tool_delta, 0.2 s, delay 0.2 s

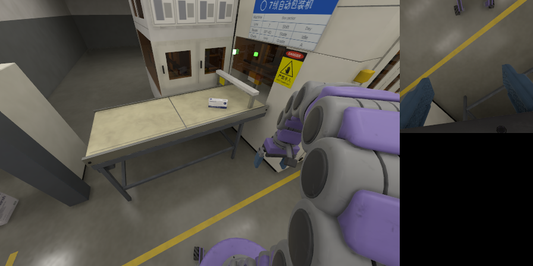R 278 451 308, -1 100 0, -100 -1 5, 94. Base. Head 3 42. Camera 881, 0 68 74, 100 0 0

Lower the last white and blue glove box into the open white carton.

R501500500500500500500 B628462520 E500500
